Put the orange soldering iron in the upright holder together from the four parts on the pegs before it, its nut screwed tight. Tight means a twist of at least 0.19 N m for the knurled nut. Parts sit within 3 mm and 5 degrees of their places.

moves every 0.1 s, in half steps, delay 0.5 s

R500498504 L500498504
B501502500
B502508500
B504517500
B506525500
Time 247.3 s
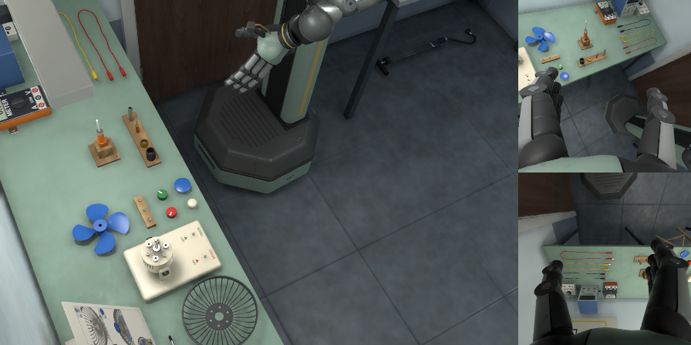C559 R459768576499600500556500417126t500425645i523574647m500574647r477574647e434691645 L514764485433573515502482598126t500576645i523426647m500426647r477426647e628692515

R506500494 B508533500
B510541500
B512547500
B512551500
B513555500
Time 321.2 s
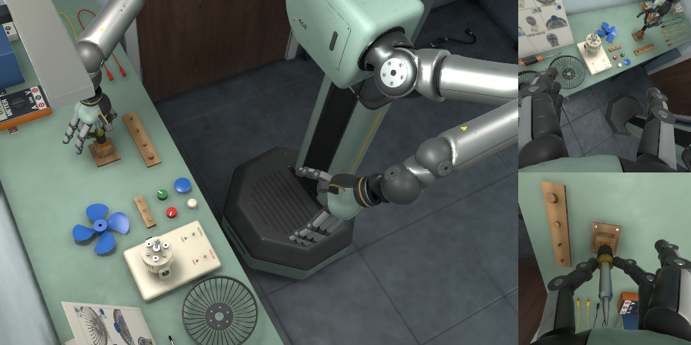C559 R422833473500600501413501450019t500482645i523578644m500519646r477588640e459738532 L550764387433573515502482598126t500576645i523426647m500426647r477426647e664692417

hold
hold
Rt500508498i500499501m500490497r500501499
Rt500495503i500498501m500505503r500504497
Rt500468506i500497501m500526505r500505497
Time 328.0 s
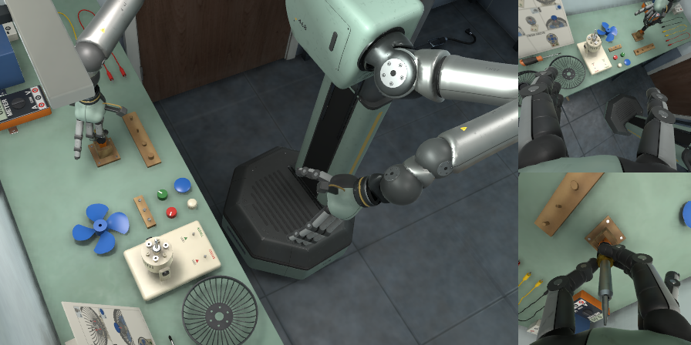C559 R421833474500600500481500402017t500484644i523499643m500518647r477597634e459735532 L549763387433573515502482598126t500576645i523426647m500426647r477426647e664692417

R502498506500526500500
R502498506500526500500
R502498506500526500500i500497499r500497501
R502498504500526500500
R502498504500526500500r500497501
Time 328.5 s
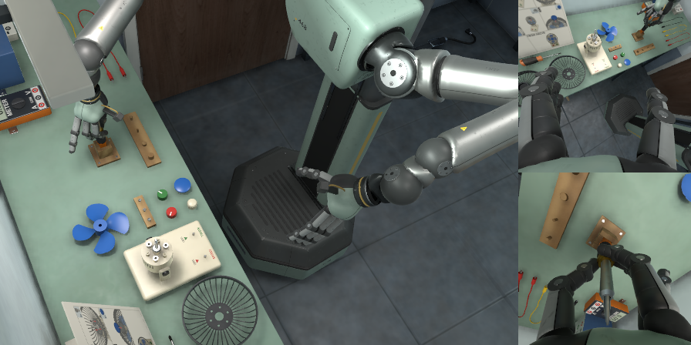C559 R421833474500600500457500410017t500484644i523499644m500519647r477589640e459737533 L550763387433573515502482598126t500576645i523426647m500426647r477426647e664692417

R502498506500526500500m500476489r500495502
R504498504500526498500e502498494
R504498504502526498500t500521489i500496498m500474488r500496502
R504498504502526500500t500524488i500494497m500471487e502494490
R502498506500526500500t500527485i500492496m500469485
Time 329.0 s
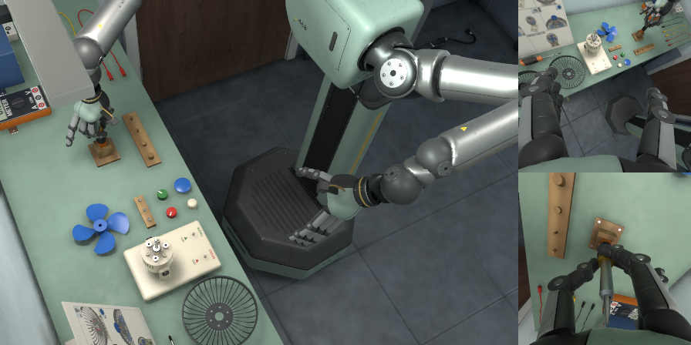C559 R421833474500600500438500421017t500484644i523499644m500519647r477583643e458738535 L550763387433573515502482598126t500576645i523426647m500426647r477426647e664692417

R502496506500526500500t500528484i500492496m500468484
R502498504500526500500
R504498504500526500500m500467483
R504496504500526500500i500495497
R502496504500522498500
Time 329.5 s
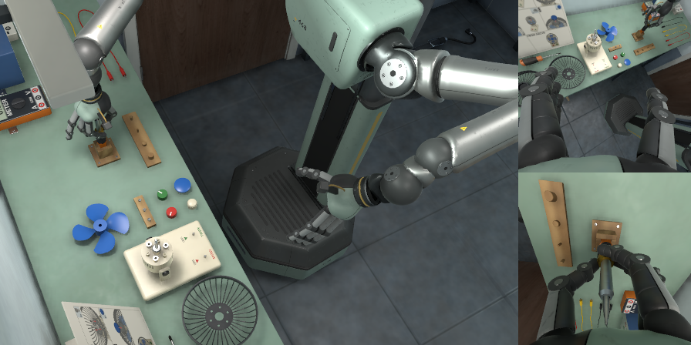C559 R422833475500600500421500439017t500485644i523499644m500519647r477578645e458737534 L549764386433573515502482598126t500576645i523426647m500426647r477426647e664692417

R502498504500516498500i500496498
R502496504500510500500
R502496504498508500500i500498500
R502498504498510500500i500499500m500466482
R502498504500510498500
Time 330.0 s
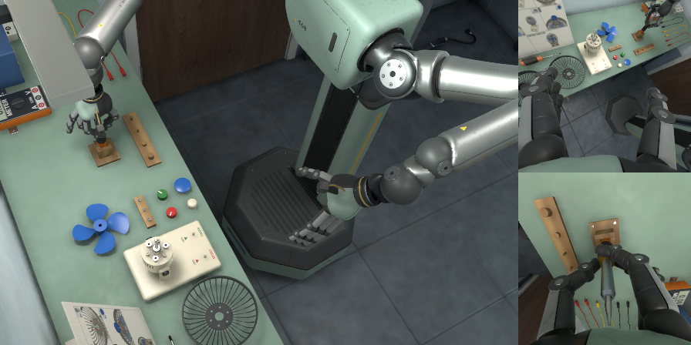C559 R422833475499600500408500460016t500486643i523497643m500519647r477578645e458739536 L549763386433573515502482598126t500576645i523426647m500426647r477426647e664692418

R502498504500510498500
R502498504500510500500i500501501m500465481
R500498504500510500500
R500498504500508500500
R502498504500508500500
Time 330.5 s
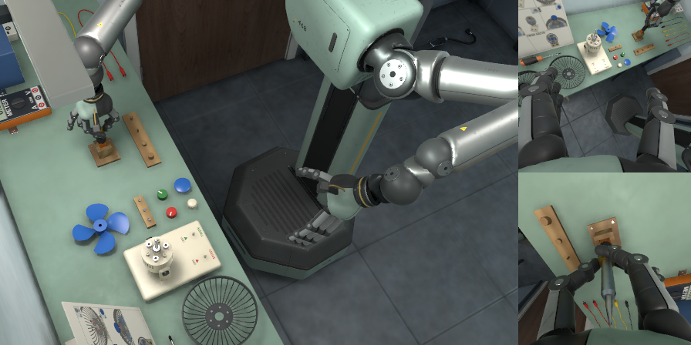C559 R422833475499600500404499470016t500486643i523496642m500519647r477578645e458739536 L549763387433573515502482598126t500576645i523426647m500426647r477426647e664692418

R500498504500510498500
R500498504500510498500i500502501m500464480
R502498504500510500500
R502498504500510500500i500503502
R500498506500510500500
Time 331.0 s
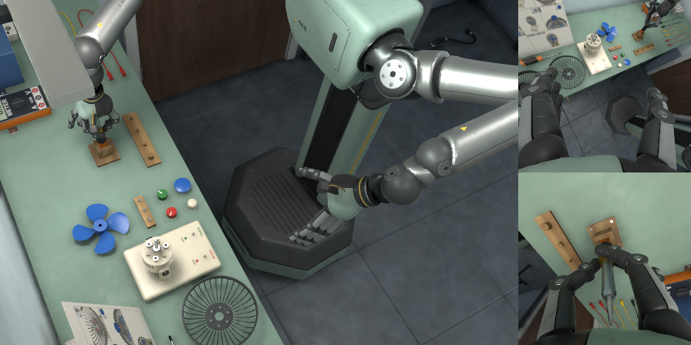C559 R423833475499600500402500478015t500487643i523496643m500520647r477578645e458740536 L550763386433573515502482598126t500576645i523426647m500426647r477426647e664692418

R500498506498510500500
R502498504498510498500
R502498504500510498500
R502498504500510500500i500504502m500463479
R500498506500510500500
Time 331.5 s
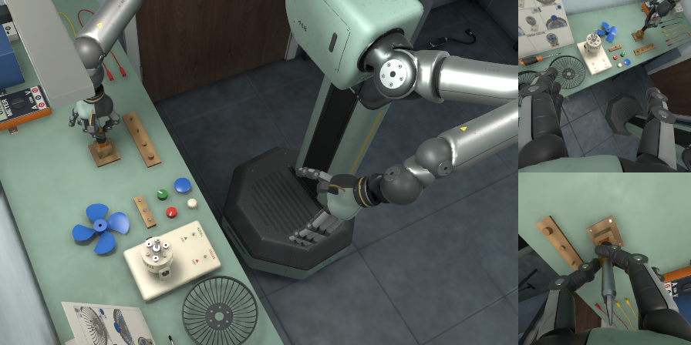C559 R423833475500600501401500486015t500487643i523496643m500520647r477578645e458740536 L550763387433573515502482598126t500576645i523426647m500426647r477426647e664692418

R500498506500510498500
R502498504500510498500
R500498504500500500500i500505503
R500498504
hold
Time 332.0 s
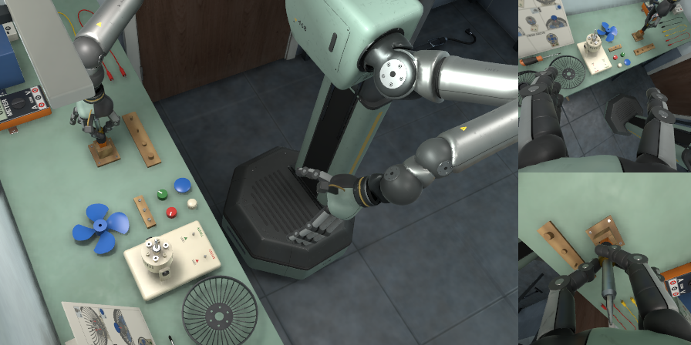C559 R423833475499600500400499495015t500487643i523496643m500520647r477578645e458741536 L549763387433573515502482598126t500576645i523426647m500426647r477426647e664692418

hold
hold
hold
R502498504500506500500
R502498504500510500500m500462478
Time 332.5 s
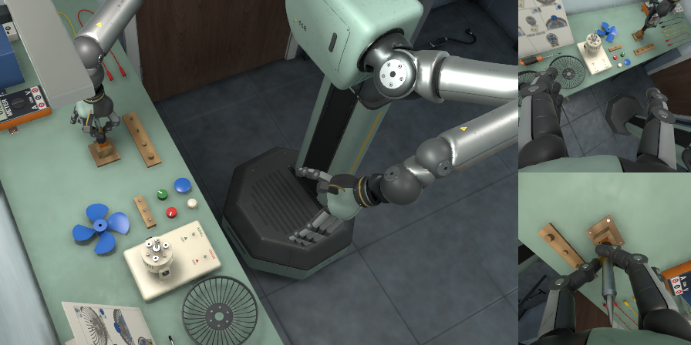C559 R423833475500600501400500497015t500487643i523497644m500520647r477578645e458741536 L550763387433573515502482598126t500576645i523426647m500426647r477426647e664692418

R502498504498512498500
R502498504498512498500
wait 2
R500498504500506500500
R502498504500512500500
R502498504500514500500
